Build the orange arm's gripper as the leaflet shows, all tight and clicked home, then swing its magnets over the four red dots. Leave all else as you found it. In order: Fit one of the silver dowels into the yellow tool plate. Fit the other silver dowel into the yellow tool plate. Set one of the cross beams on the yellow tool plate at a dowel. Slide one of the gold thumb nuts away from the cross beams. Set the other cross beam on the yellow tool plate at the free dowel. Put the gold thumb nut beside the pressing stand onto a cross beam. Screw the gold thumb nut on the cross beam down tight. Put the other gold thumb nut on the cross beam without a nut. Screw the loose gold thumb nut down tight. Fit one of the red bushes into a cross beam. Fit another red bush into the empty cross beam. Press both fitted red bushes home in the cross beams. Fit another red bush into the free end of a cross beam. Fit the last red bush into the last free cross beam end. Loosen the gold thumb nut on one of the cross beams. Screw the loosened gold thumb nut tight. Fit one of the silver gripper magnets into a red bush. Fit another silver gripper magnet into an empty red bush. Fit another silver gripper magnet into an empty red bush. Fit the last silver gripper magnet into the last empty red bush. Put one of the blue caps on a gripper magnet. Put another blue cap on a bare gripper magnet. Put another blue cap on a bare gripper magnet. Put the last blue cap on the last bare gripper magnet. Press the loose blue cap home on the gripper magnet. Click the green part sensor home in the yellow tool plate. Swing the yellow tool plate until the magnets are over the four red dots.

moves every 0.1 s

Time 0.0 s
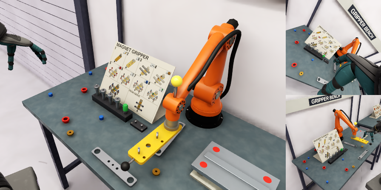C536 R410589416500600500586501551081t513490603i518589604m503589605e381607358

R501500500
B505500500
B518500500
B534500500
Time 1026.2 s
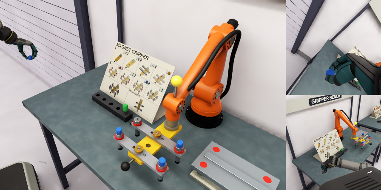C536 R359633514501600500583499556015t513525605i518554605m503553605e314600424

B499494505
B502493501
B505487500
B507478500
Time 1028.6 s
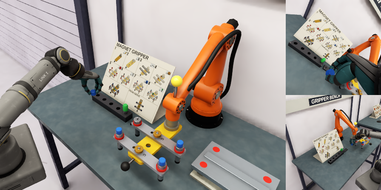C536 R453633441501600500581499558015t513525605i518554605m503553605e411600348

B507479501
B504488500
B503493500
B508489500
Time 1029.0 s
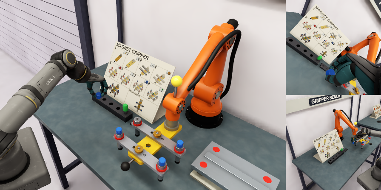C536 R460633436501600500581499558015t513525605i518554605m503553605e416600344

B517478500
B527466500
B533458500
B535455500
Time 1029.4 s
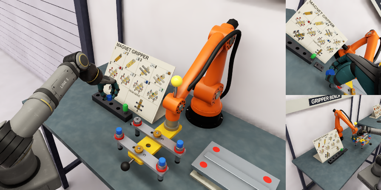C536 R474633431501600499581499558015t513525605i518554605m503553605e431600340

B531459499
B525467500
B515480500
hold
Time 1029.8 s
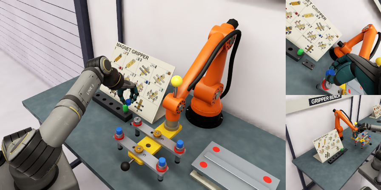C536 R491634425501600500581500558015t513525605i518554605m503553605e447600334

hold
hold
hold
hold
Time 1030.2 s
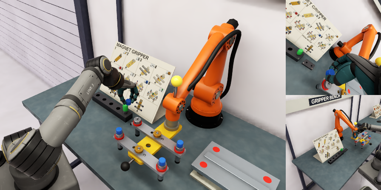C536 R490633426501600499581499558015t513525605i518554605m503553605e447600334

R503501498
R505503496499501500500
R509505493498502500500
R511507491497503501500
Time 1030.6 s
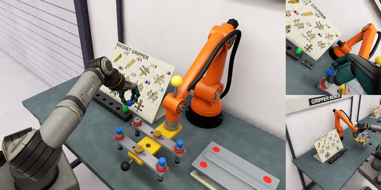C536 R491634424501600499582500557015t513525605i518554605m503553605e447600334

R514508489497504501500
R515509487497505501500
R515510487497504501500e501502499
R513512488497504500500
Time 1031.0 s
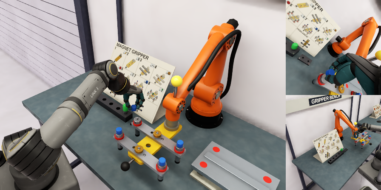C536 R496637420500600495585503553015t513525605i518554605m503553605e446600334

R510514492498502500500
R506514496
R503512499
R501509500
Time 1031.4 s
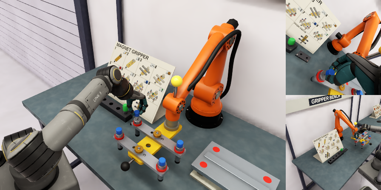C536 R499642418500600493586504552015t513525605i518554605m503553605e447600333

R501505500
hold
hold
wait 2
R501501501
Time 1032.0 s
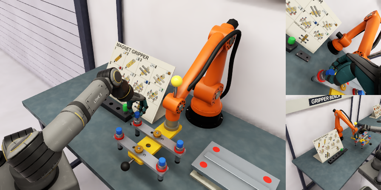C536 R499643418500600493586504552015t513525605i518554605m503553605e447600333

hold
R501502501
R501502500
hold
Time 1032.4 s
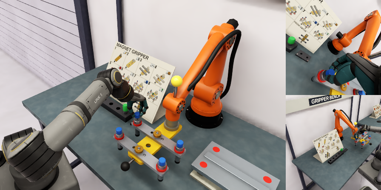C536 R499644418500600493586504552015t513525605i518554605m503553605e447600333

R501501500
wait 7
R500501499
hold
R500502499
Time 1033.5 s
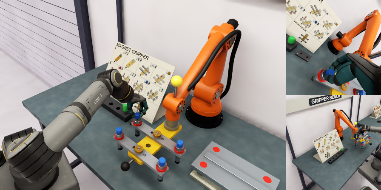C536 R499644418500600494586504552015t513525605i518554605m503553605e447600333

R500502500
R500503500
R501503500
hold
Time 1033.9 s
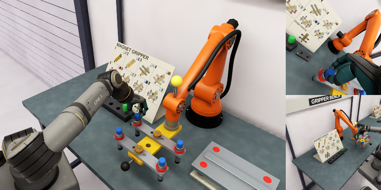C536 R499645418500600493586504552015t513526605i518554605m503553605e447601333

R501502500
hold
hold
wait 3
R501501500t500508498i499494498m501495498
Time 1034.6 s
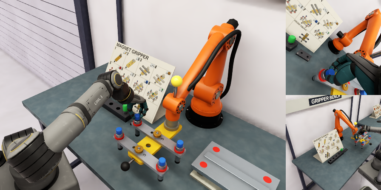C536 R499645418500600493586504552015t513526605i518554605m503553605e447601333

R501503500t500511497i499492498m501494498
R501505500e503503499
R500506500t500512497i500492498m500494498
R500506500t500513496
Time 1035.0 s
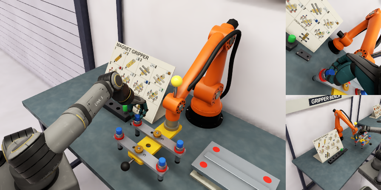C536 R499647418500600494585503552014t513526605i517553605m504552605e447601333

R500506500
R500506500t501514495i499492497m500493497
R500506500t501516495i499491497
R500507500t501517494i499490496m501492497
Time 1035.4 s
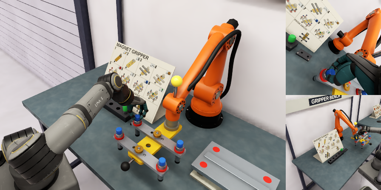C536 R499647418500600494586503552013t514526604i517552605m503552605e447601333

hold
hold
Rt501514495i500493498m500495499
hold
hold
Rt500515494i500492497m500495498
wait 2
R501504499
R501503499
R501502499
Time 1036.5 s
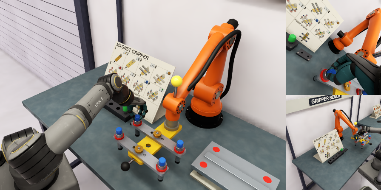C536 R499648418500600494586503552006t514530603i517549604m503549604e447601333

R501501499
R500500499
R500499499
R500498499
R501497499
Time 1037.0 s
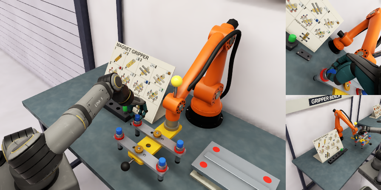C536 R499647418500600494586503552006t514531603i517549604m503550605e447601333

R501497500t500512496i500493498
Rt499509498i500495499
R500498500
hold
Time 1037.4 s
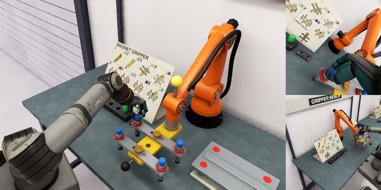C536 R499647418500600493585504552007t514530604i517549604m503550605e447601333

Rt500510496m501495498
hold
hold
Rt499508497m500495498
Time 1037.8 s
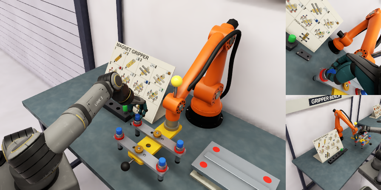C536 R499647418500600493586504552007t514531604i518550604m504550605e447601333

R501498500t499507497i500496498
R501497500t499506498i500496499
R501495500i500497499m500496499
R500495500
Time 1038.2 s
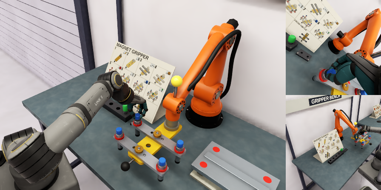C536 R499646418500600494586504552007t514530604i518550604m503550605e447601333

R500495500t500506498
R500495500
hold
R501497501
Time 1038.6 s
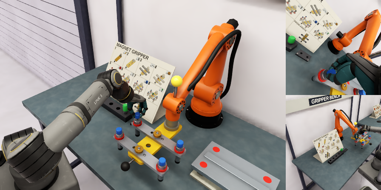C536 R499644418500600493586504552007t514530604i518550604m503550605e447600333

Rt500505499i500498499
hold
R500499500
hold
hold
